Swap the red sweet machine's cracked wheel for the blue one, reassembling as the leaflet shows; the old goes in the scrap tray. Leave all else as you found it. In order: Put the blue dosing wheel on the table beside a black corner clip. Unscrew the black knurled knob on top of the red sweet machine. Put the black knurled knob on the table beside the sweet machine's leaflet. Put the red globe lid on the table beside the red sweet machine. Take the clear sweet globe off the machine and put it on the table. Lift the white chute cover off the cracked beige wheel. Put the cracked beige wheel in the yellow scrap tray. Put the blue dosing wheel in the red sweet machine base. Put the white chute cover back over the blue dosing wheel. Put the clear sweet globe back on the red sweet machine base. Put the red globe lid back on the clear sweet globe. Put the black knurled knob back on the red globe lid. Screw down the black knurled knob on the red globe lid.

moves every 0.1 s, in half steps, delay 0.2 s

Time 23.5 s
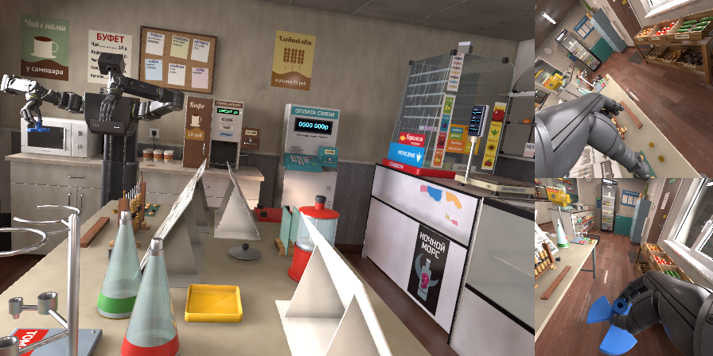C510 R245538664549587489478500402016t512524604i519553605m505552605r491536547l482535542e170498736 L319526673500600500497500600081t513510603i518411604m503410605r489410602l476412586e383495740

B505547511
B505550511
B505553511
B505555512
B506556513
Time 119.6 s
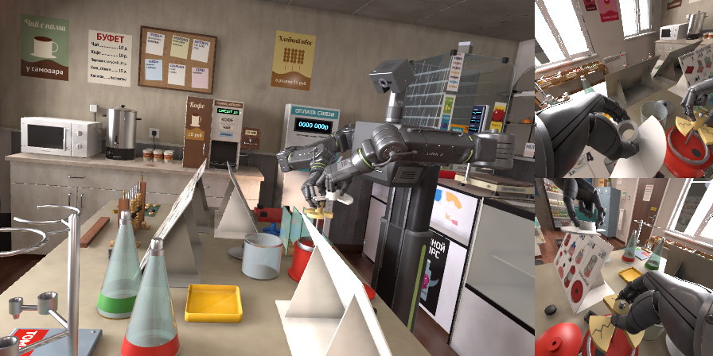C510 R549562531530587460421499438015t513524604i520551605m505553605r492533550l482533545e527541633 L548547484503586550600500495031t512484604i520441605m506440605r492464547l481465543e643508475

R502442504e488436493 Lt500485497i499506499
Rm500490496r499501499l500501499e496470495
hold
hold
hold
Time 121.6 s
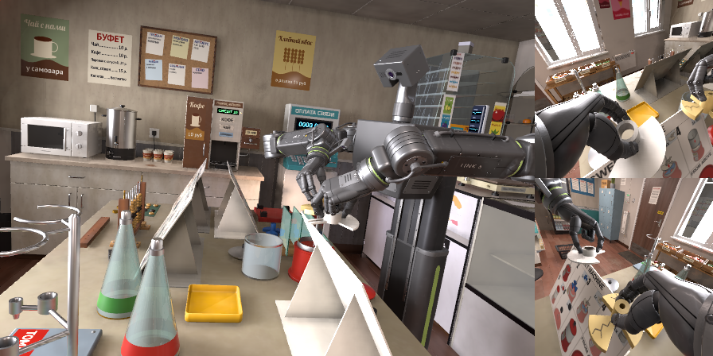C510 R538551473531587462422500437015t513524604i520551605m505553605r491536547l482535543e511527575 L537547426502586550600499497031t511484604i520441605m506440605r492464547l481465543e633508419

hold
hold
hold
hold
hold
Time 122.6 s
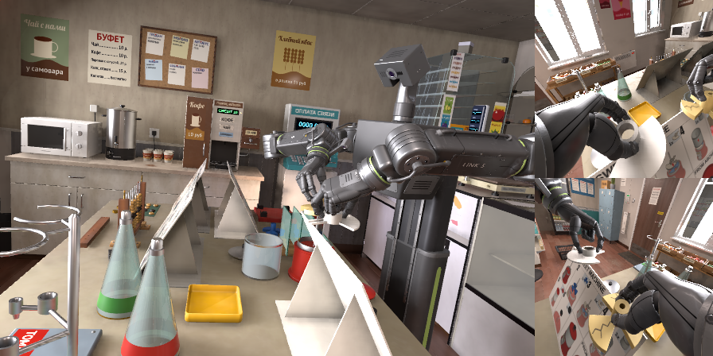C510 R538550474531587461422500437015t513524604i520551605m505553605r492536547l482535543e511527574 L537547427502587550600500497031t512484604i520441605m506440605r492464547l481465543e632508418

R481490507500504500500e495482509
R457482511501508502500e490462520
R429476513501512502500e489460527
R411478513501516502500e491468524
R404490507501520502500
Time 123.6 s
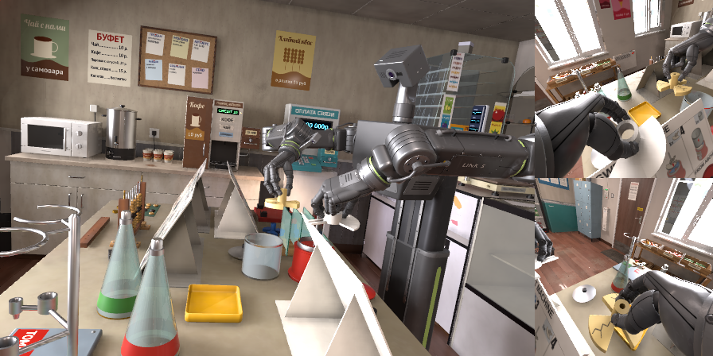C510 R507553473520588457410499457015t513524604i520551605m505553605r492536547l482535543e510523578 L537547427502586550600500497031t512484604i520441605m506440605r492464547l481465543e632508418

R416606482504536505500e518542458
R422614484504534505500e523552456
R428618487502530504500e528562456
R432620492502524504500
R434622496502516504500
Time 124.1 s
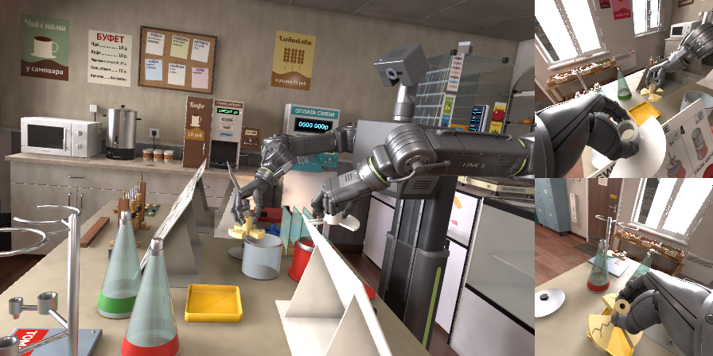C510 R490574469508590457402499479015t513524604i520551605m505553605r492536547l482535543e513533570 L537547427502587550600500497031t512484604i520441605m506440605r492464547l481465543e632508418

R438624500
R452618505
R468608506
R485584505e528532471
R495562504e522522476
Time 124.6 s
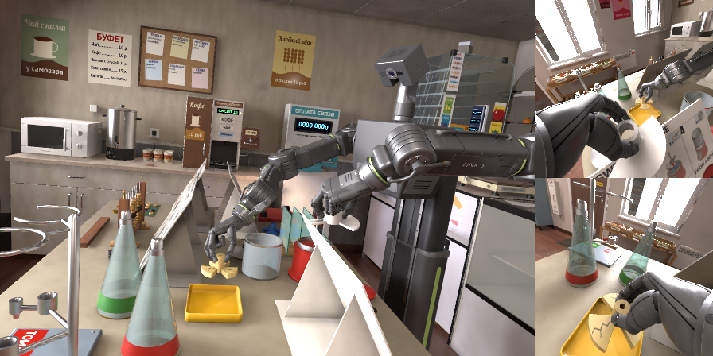C510 R477600468505590458401498485015t513524604i520551605m505553605r492536547l482535543e521545562 L537547427502587550600499497031t512484604i520441605m506440605r492464547l481465543e632508418

R502534504
R504514503498500501500
hold
Rm499488494
hold
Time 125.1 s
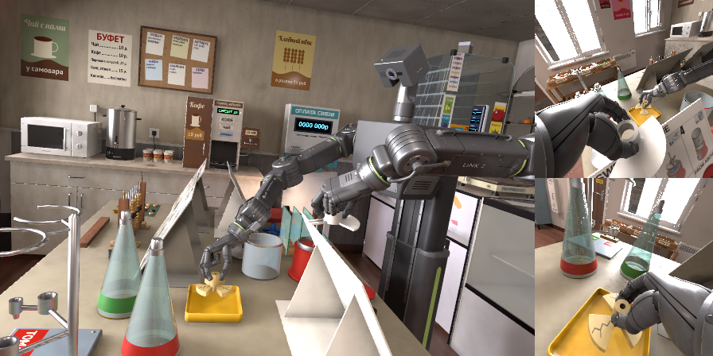C510 R476608468504590457401497485015t513524604i520551605m505553605r492536547l482535543e523548560 L537547427502586550600500497031t512484604i520441605m506440605r492464547l481465543e632508418

R502500504
R505514502505500502500
R509530500510500502500
R509544500
R507548501
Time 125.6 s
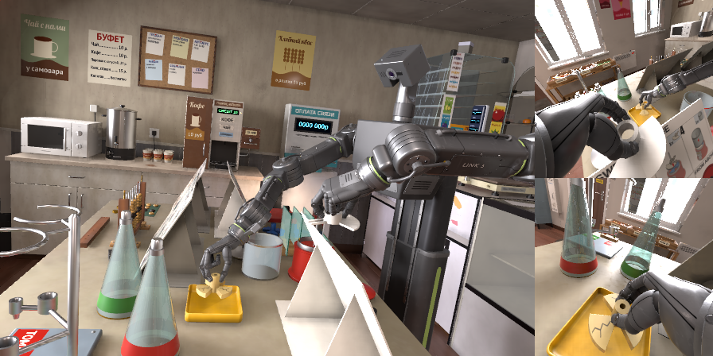C510 R477611468503591459401497485015t513524604i520551605m504553605r492536547l482535543e525548558 L537547427502587550600499497031t512484604i520441605m506440605r492464547l481465543e632508418

R504542503
R502528504
R504514503
hold
hold
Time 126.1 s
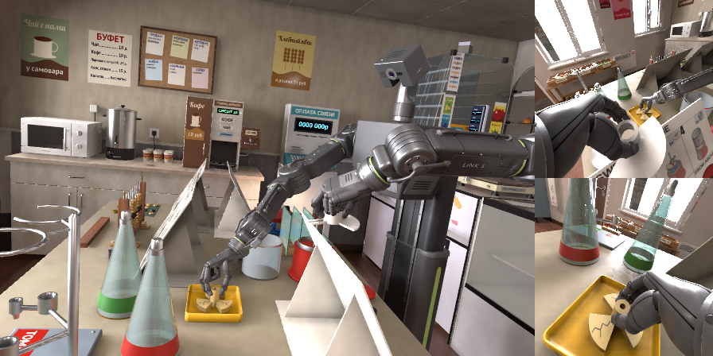C510 R477619468503592461401497485015t513524604i520551605m504553605r492536547l482535543e530552553 L537547427502586550600499497031t512484604i520441605m506440605r492464547l481465543e632508418

hold
Rt500510497i499497499m500494497
R503496505t499500500i500499500m500499500
Rt500499500i500501500m500501500
R501492506t500499500i500502500m500502500
R501476513t500499500i500503500m500502500
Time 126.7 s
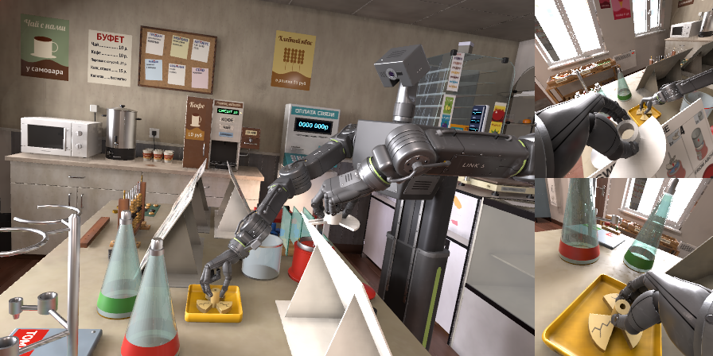C510 R478619468503592461401497485017t513522604i520551605m504553605r492536547l482535543e529552553 L537547427502586550600500497031t512484604i520441605m506440605r492464547l481465543e632508418

R500456520t500498500i500503500m500503500
R499436531t500492500i500509500m500508500r500499503l500498502e453474555
R501422539t500489500i500513500m500512500l500499502
R503412554500502500500t500492500m501510500r500498506l500498504
R508410569499504498500r500500504l500500503
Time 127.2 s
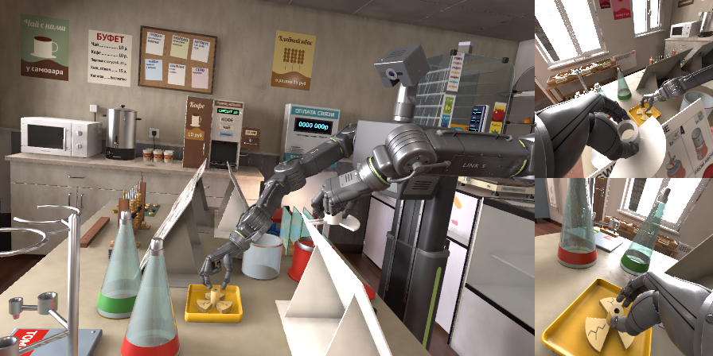C510 R477611471503592461401497485029t513517604i520559605m504560605r492535548l482534544e522548563 L537547427502586550600500497031t512484604i520441605m506440605r492464547l481465543e632508418

R516412590496510497500r500500502
R519416606491518495500r500500502l501500501e465472618
R521426620489524494500l500500501e476478624
R521434625487528495500l500500501e488482620
R519440619489526494500r500500502l500500501e497484612
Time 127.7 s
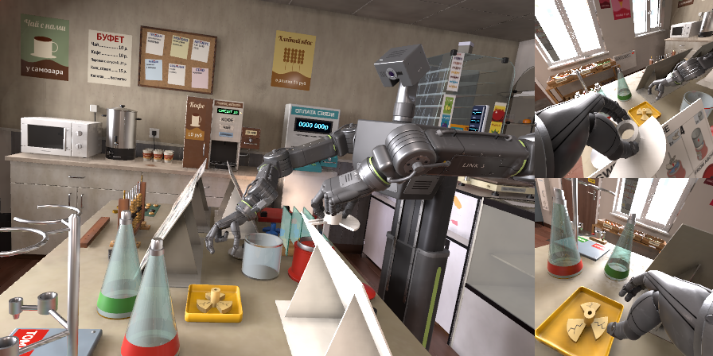C510 R479593489500591458400497493044t513511604i520567605m505568605r492534553l482534548e513542587 L537547427502586550600500497031t512484604i520441605m506440605r492464547l481465543e632508418

R516446605489524496500e503482596
R512456583492516497500
R507468558496510497500l501500501
R505482533
R501492517
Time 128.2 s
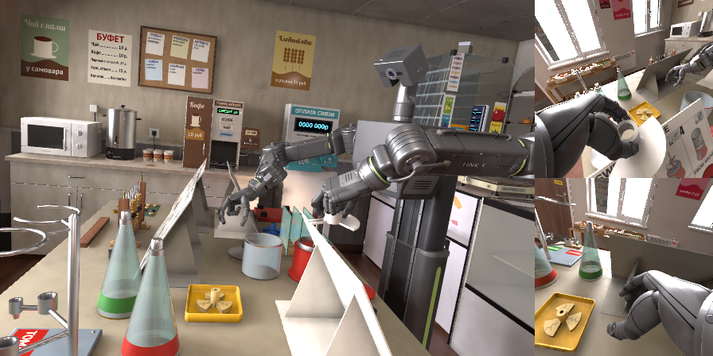C510 R483580511494587450401499511044t513511604i520567605m505568605r492534555l482534549e514539607 L537547427502586550600500497031t512484604i520441605m506440605r492464547l481465543e632508418

R501498506500500500500l500499501
hold
hold
hold
B496494500
B488485500
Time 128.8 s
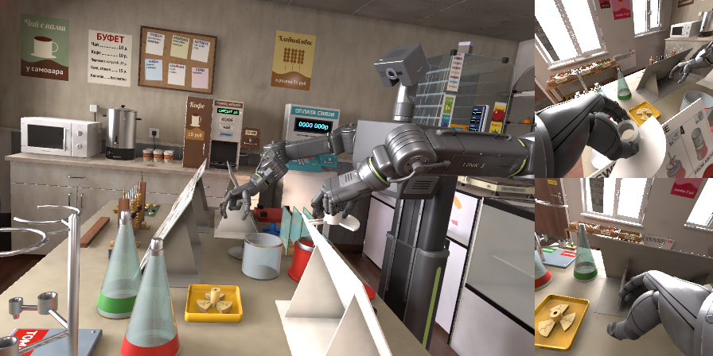C510 R483579514494587451401500512044t513511604i520567605m505568605r492534556l482533550e514538609 L537547427502586550600500497031t512484604i520441605m506440605r492464547l481465543e632508418

B480474501
B474465501
B468458501
B464454501
B463451501
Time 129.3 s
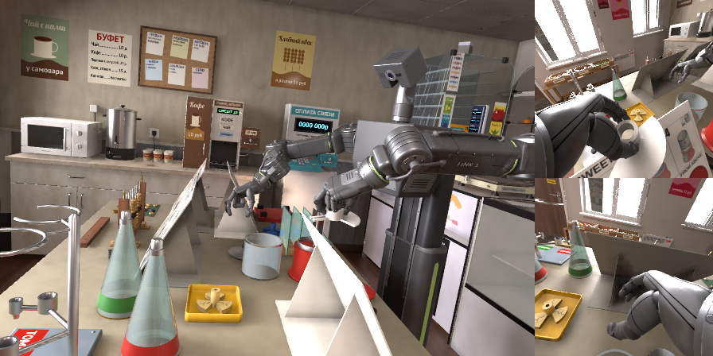C510 R487579529494587450401500512044t513511604i520567605m505568605r492534556l482533550e519538628 L542547442502586550600500497031t512484604i520441605m506440605r492464547l481465543e638508437

B464452501
B466455501
B470461501
B475468501
B482477501
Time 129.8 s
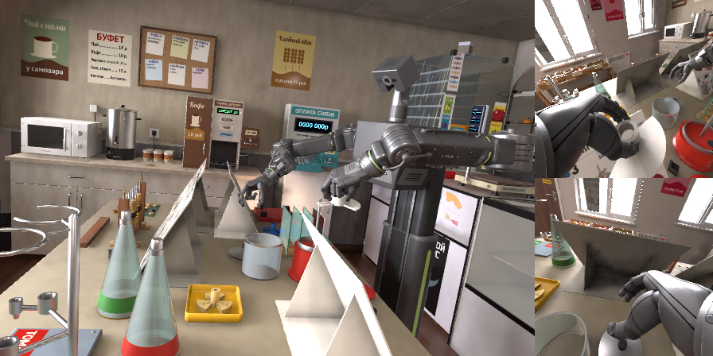C510 R495579560494587450401500511044t513511604i520567605m505568605r492534556l482533550e526538657 L550546474502587550600500497031t512484604i520441605m506440605r492464547l481465543e646508468

B491488500
R502500495
hold
hold
Li500506499m499509497
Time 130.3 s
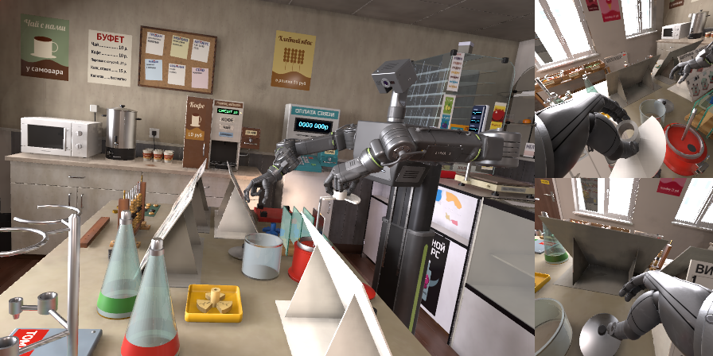C510 R497579570495587451401500511044t513511604i520567605m505568605r492534556l482533550e528538665 L552547483502586550600499497031t512484604i520441605m506440605r492464547l481465543e647508475

hold
hold
hold
hold
hold
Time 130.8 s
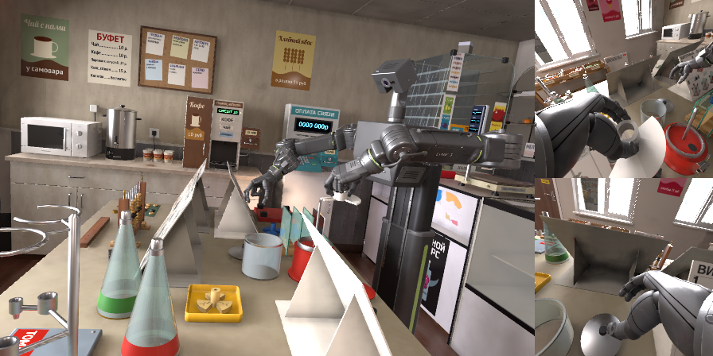C510 R498579570494587450401500511044t513511604i520567605m505568605r492534556l482533550e528538665 L553546483502587550600500497031t512484604i520441606m505440605r492464547l481465543e648508475

hold
hold
hold
R510502522t500498500i500502500m500502500
R519504546
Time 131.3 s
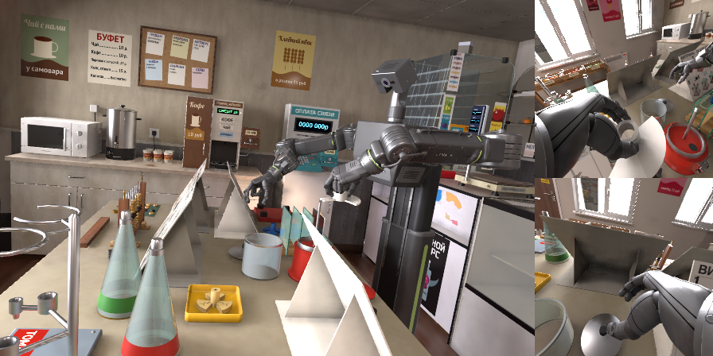C510 R498579570494587450401500511044t513511604i520567605m505568605r492534556l482533550e528538665 L553547483502586550600500497031t512484604i520441606m505440605r492464547l481465543e648508475

R524502579m500501500
R524496603
R518492622
R514492633e552458621
R509496637
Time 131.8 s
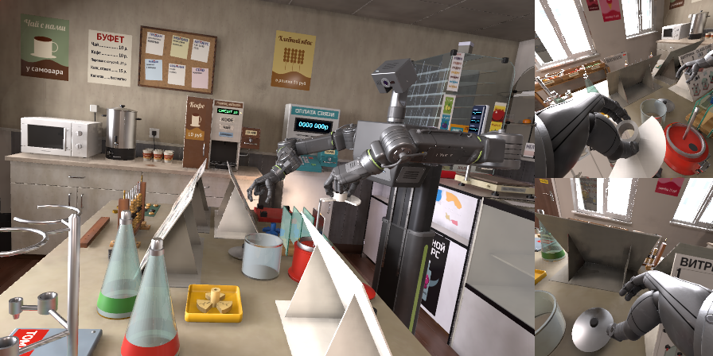C510 R502579586494587450401500511047t513510604i520569605m505569605r492534556l482533550e533537681 L553547483502586550600500497031t512484604i520441606m505440605r492464547l481465543e648508475

R506506636
R512520634
R518534628
R529546623
R540556618
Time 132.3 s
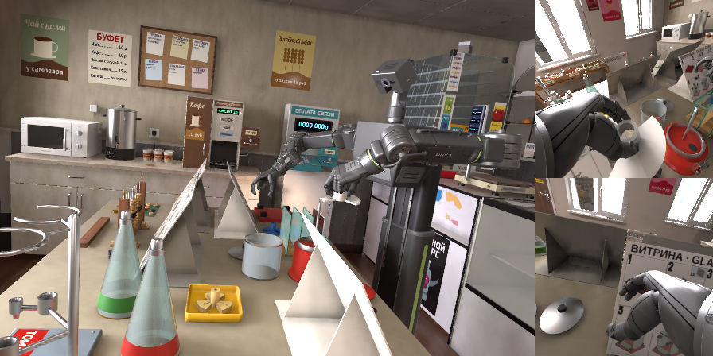C510 R504581612494587450401500511047t513509604i520569605m505569605r492534556l482533550e550527706 L553547483502586550600500497031t512484604i520441606m505440605r492464547l481465543e648508475

R551562613
R559566607
R561564593
R560558576
R544554548
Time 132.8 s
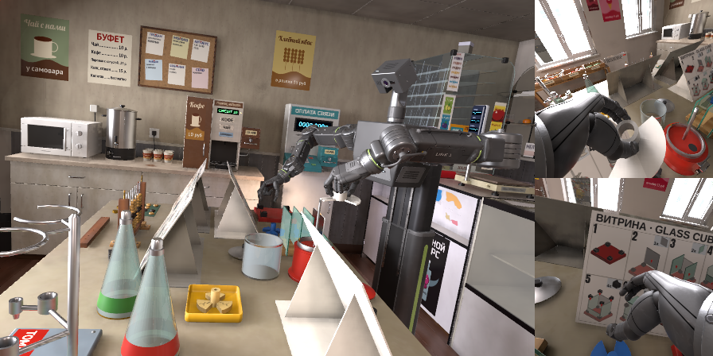C510 R514595639494587450401500511047t513509604i520569605m505569605r492534556l482533550e565518717 L553547483502586550600500497031t512484604i520441606m505440605r492464547l481465543e648508475

R528550522
R514546498
R506538489
R501524488 Lt501485497i499507498
hold
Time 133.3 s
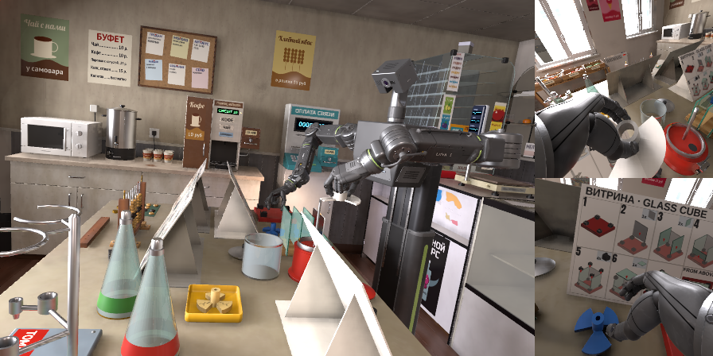C510 R520606644494587450401500511047t513509604i520569605m505569605r492534556l482533550e565520717 L552547483502587550600499497031t512484604i520441606m505440605r492464547l481465543e647508475

hold
R503500501
hold
R501502497
R500518487
R500538476
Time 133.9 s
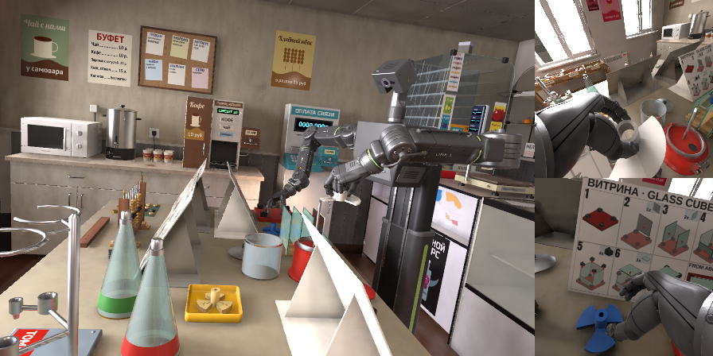C510 R520608643494587450401500511047t513509604i520569605m505569605r492534556l482533550e564522717 L553547483502587550600500497031t512484604i520442605m505440605r492464547l481465543e647508475

R500554467
R497560466500502500500
R498550472e468544469
R500534480
R499516489
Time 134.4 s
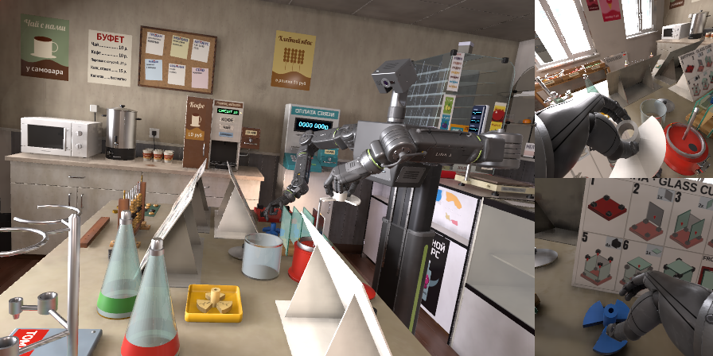C510 R520618637494587450401500512047t513509604i520569605m505569605r492534556l482533550e558532711 L552547483502587550600499497031t512484604i520442605m505440605r492464547l481465543e647508475

R503508496
hold
hold
hold
R501498502t500503500i500497500m500497500
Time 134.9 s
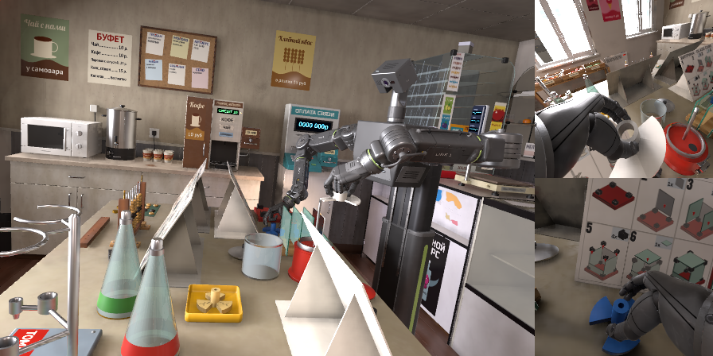C510 R520621635494587450401500512047t513509604i520569605m505569605r492534556l482533550e556533709 L553547483502587550600499497031t512484604i520442605m505440605r492464547l481465543e648508475

Rt500509500i500491500m500492500
Rt500512500i500488500m500488500
R501498502t500511500i500488500m500488500
Rt500511500i500488500m500488500
R501498502t500509500i500495500m500495500
Rt500499500i500499500m500499500
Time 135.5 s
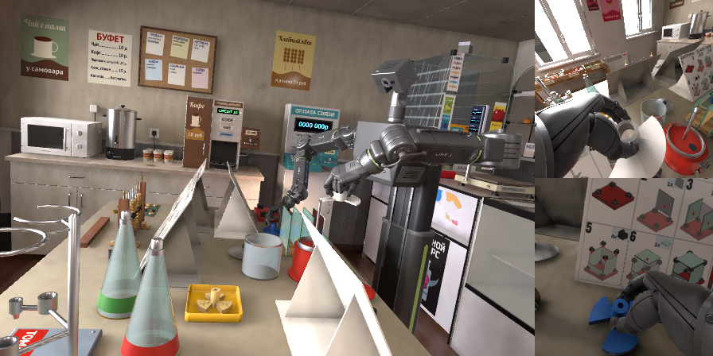C510 R520620636494587450401500512020t513522605i520554605m505555606r492534556l482533550e556533709 L553547483502587550600499497031t512484604i520442605m505440605r492464547l481465543e648508475

R501498502t501507498i499497499m500497498r500500499l500500499
R501488502t501514495i498493497m500493496r500500497l501500498
R501474502t502520493i498490497m499491496
R502458499l501500498
R502446499t502519494i499489497m499490497r500500498l501500498
R503444501t502518494r500500498
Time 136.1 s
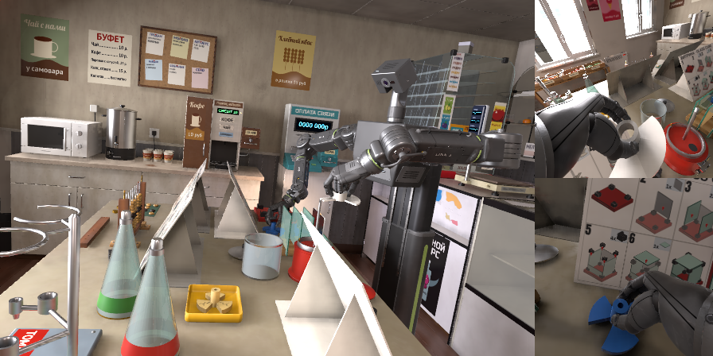C510 R519617636494587451401500512016t512525604i520554605m505553605r492534553l483533548e557531711 L552547483502587550600499497031t512484604i520442605m505440605r492464547l481465543e648508475

R503452501r500500498l500500498
R501468502
Rr500500498l500500498
hold
hold
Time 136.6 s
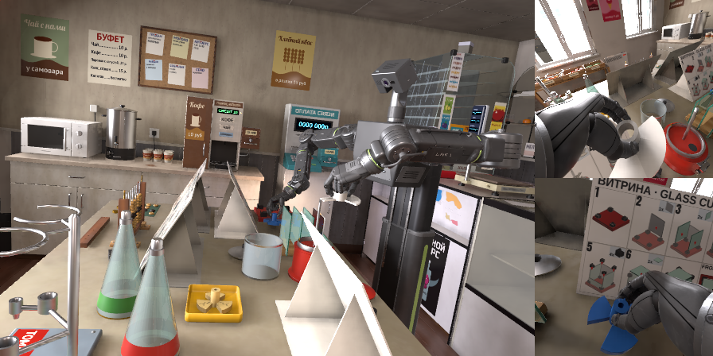C510 R520608636494587451401500512016t512524604i521553606m504553605r492534550l482533545e560526713 L553547483502587550600500497031t512484604i520442605m505440605r492464547l481465543e647508475

R487478500r500501498l500501499
R472456498500498500500
R456426490500494500500
R449406480500490500500
R453392465501480502500
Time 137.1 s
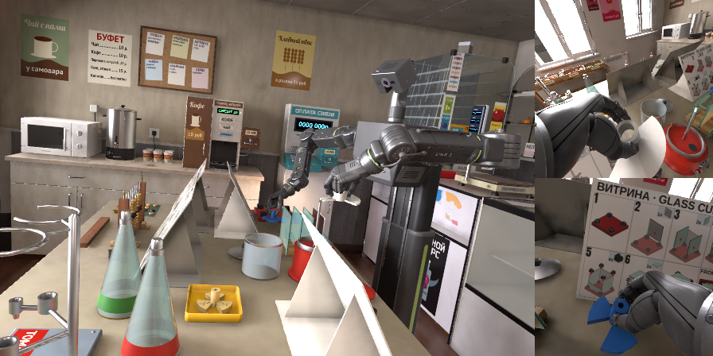C510 R515602635495587451401500511016t512524604i521553606m504553605r492535548l482534544e561523714 L553547483502587550600499497031t512484604i520442605m505440605r492464547l481465543e647508475

R462384452501470502500i497489496r499501499l500501499
R476382439499462503500
R491384425499454503500
R509390412501448502500
R527396401501442502500
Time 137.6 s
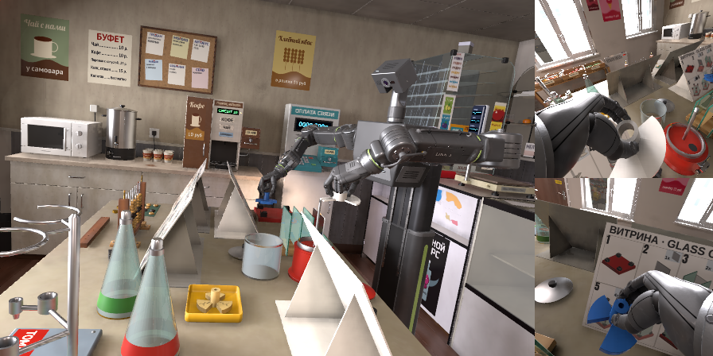C510 R508580626503587451400500492016t512524604i520553605m504552605r491535547l482535543e560519714 L553547483502587550600499497031t512484604i520442605m505440605r492464547l481465543e648508475

R542404392501438502500
R553412387501434502500e427500439
R562422383501432502500e419496427
R567430380501430502500e415494412
R571438378501430502500e414494401
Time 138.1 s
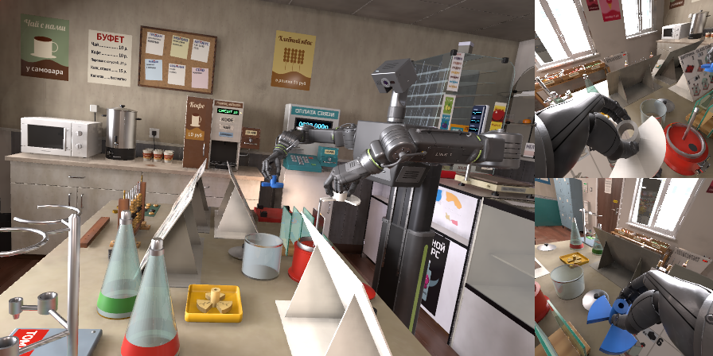C510 R516557601525588460416498445016t512524604i519553605m504552605r491535547l482535543e546519704 L553547483502587550600499497031t512484604i520442605m505440605r492464547l481465543e648507475

R574444375501428502500
R575450372499430503500
R573454369499430503500
R570458368499434503500
R569464364499436503500
